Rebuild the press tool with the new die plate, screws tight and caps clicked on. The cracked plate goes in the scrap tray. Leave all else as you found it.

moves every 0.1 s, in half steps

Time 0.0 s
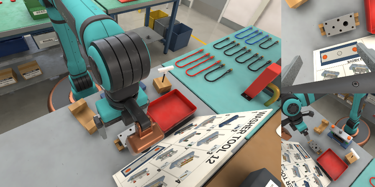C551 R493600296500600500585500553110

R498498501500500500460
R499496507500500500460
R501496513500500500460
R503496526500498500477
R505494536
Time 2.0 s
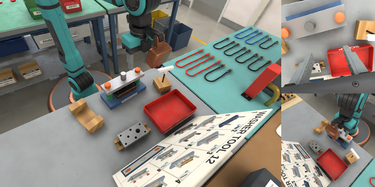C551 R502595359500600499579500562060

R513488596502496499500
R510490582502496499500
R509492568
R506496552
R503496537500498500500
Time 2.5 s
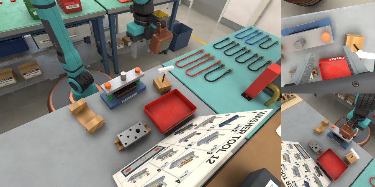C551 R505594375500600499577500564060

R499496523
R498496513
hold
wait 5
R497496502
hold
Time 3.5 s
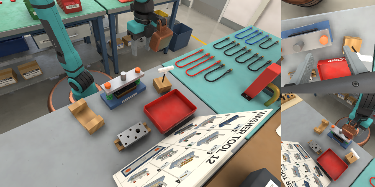C551 R505593378500600499577500564060

hold
hold
R498498501500500500486
R498504501
R497512499
R494526497
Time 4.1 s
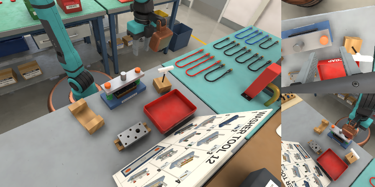C551 R505594378500600499577500564046

R491538496
R490550494
R489560493
R491560492
R492554493
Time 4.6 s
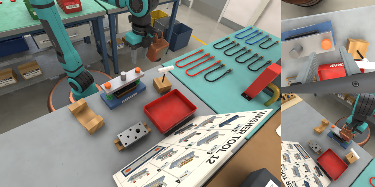C551 R503605377500600500577500564046

R495546496
R497540499
R497540499
R498538501
R496532500
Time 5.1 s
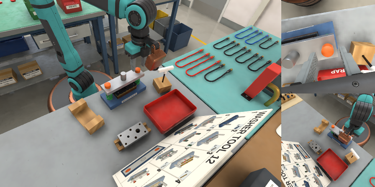C551 R503614376500600499577500564046

R498524501
R498512501
R498504501
hold
hold
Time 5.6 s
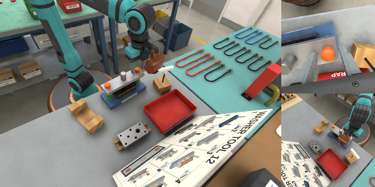C551 R503617376500600499577500564046

hold
R498498501502500499460
R498498501502500499460
R498498501500500500460
hold
hold
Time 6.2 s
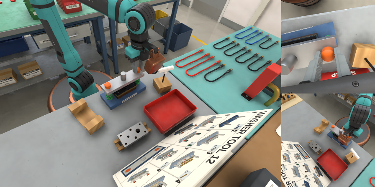C551 R503617376500600500577500564025

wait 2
R499496503
R499492503
R499490503
R499488503
R499484503
R498488501
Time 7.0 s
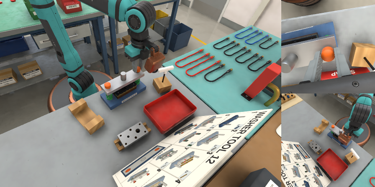C551 R503616376500600499577500564025

R498486501
R498484501
R498482501
R498482501
R499480503
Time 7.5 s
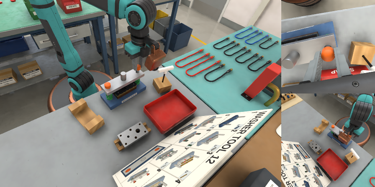C551 R503613376500600500577500564025

R499478503
R499478503
R498484501
hold
hold
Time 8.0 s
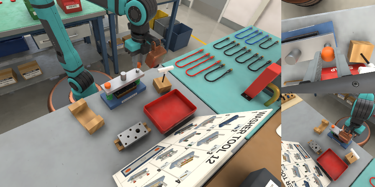C551 R503610376500600500577500564025

hold
R501498495
R504498486
R512498472
R518498460
R526498441
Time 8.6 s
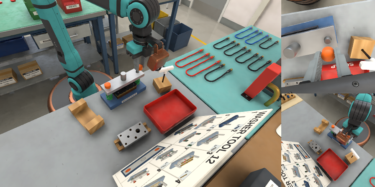C551 R505610372500600500577500564025

R532498427
R538502416
R540512413500498500500
R536530422
R528552436
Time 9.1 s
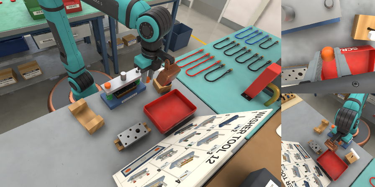C551 R513613354500600500576500565025

R517576461
R507594480
R501600493
R499594498
R498580501
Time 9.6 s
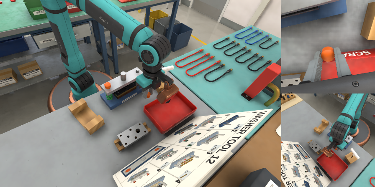C551 R515632350500600500576500565025

R498566501
R497548502
R497532502
R498516501
hold
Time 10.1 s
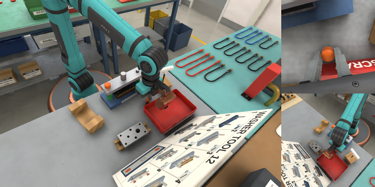C551 R515641350500600500576500565025

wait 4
R498500501
R498502501
R498504501
R498504501
R498504501
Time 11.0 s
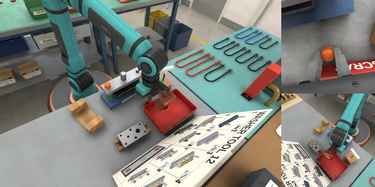C551 R515642350500600500576500565025

R498504501
hold
R498502501
R498502501
R497504502
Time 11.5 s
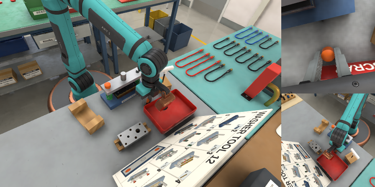C551 R515643350500600500576500565025

R497504502
R498504501
R498498501
hold
hold
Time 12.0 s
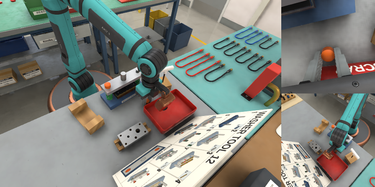C551 R515643350500600500576500565025

hold
hold
hold
R498498501500500500517
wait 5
R498490501
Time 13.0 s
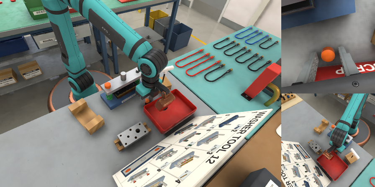C551 R515643350500600500576500565042

R498480501
R497464499
R497450499
R497434499
R498418501
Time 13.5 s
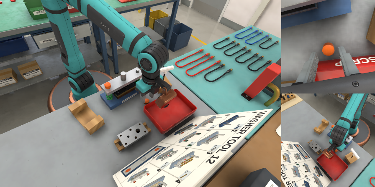C551 R515636350500600500576500565042

R498400501
R496388500
R491384500
R484390500500502500503
R466406501
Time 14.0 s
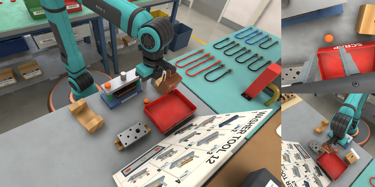C551 R514615350500600500576500565045

R445424501
R420446502
R400464502
R385480501
R379488502
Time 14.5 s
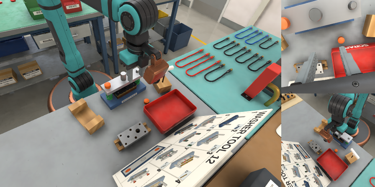C551 R498604350500600500577500564045

R377492503
R379494502
R395502502
R418512501
R448530502
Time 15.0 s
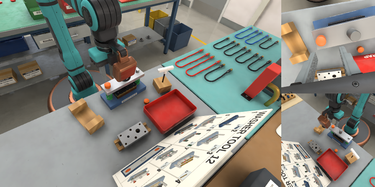C551 R475604350501600500577499564045

R473540501
R489540501
R498530501
R498518501
hold
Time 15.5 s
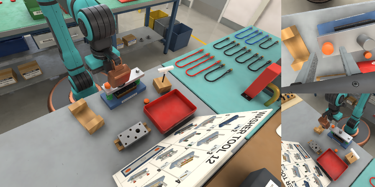C551 R472611350500600500577500564045

hold
hold
R498502501499500498495
R500506500
R498514501
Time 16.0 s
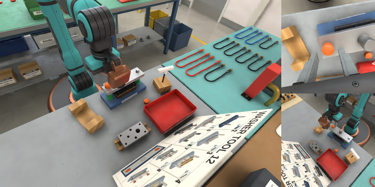C551 R472612350501600500577500564040

R497522499
R497526499
R497526499
R498520501
R499516503
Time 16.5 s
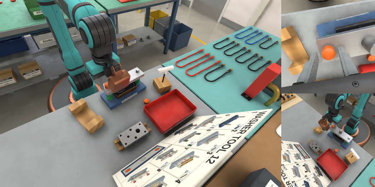C551 R472617350501600500577500564040

R499508503
hold
hold
hold
R498498501500500500460
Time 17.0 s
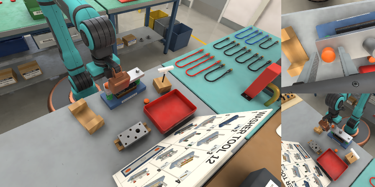C551 R472618350501600500577500564037

hold
R498498501
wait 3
R498496501
hold
R498492501
R498490501
R498488501
R498484501
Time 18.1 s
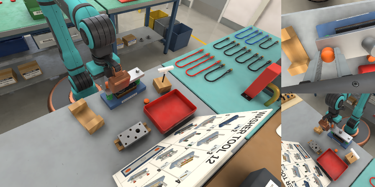C551 R472617350501600500577500564025

R498488501
R498486501
R498486501
R499484503
R499482503
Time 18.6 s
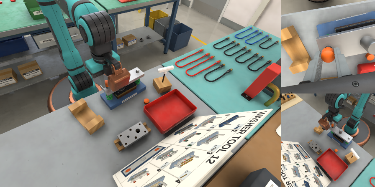C551 R472614350501600500577500564025

R499480503
R498478501
R498478501
R498484501
hold
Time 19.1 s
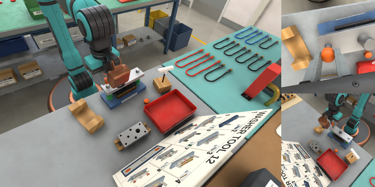C551 R472611350501600500577500564025

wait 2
R505498497
R512496493
R526496485
R538494478
R552494470
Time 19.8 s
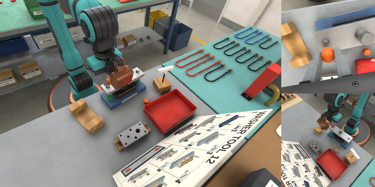C551 R475610348501600500577500564025

R564494463
R577492458
R588496457
R592508468500498500500
R592524487
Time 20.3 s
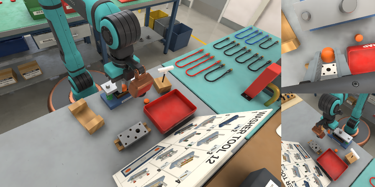C551 R492610339500600500576500564025

R581546509
R569564525
R549584525
R529594518
R512594509
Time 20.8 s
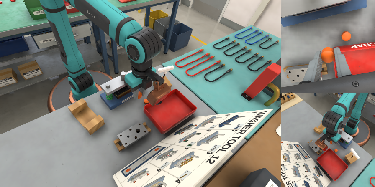C551 R505624342500600500576500565025

R502588503
R501574502
R498562501
R498544501
R498530501
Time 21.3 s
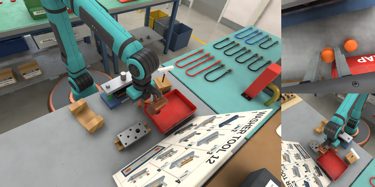C551 R506640342500600500576500565025

R497516502
R498506501
hold
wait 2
R498498501
R498502501
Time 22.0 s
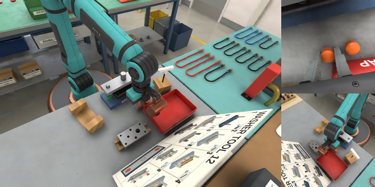C551 R506642342500600500576500565025

hold
R498504501
R498504501
R497504502
R497504502
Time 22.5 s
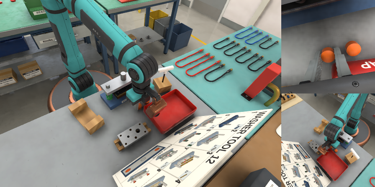C551 R506643342500600500576500565025

R497504502
hold
R498504501
R499504503
R499504503
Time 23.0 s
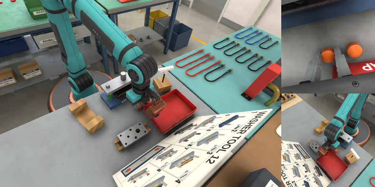C551 R506644343500600500576500565025

R499504503
R498498501
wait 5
R498498501500500500515
hold
hold
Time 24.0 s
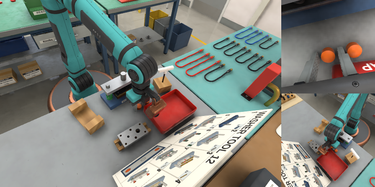C551 R506644343500600500576500565040

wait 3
R498490501
R498482501
R498466501
R498452501
R498434501
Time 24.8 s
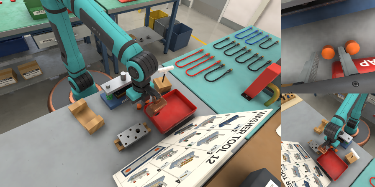C551 R506640343500600500576500565040

R498420501
R498404501
R498392501500502500500
R498382501
R496382505500502500504
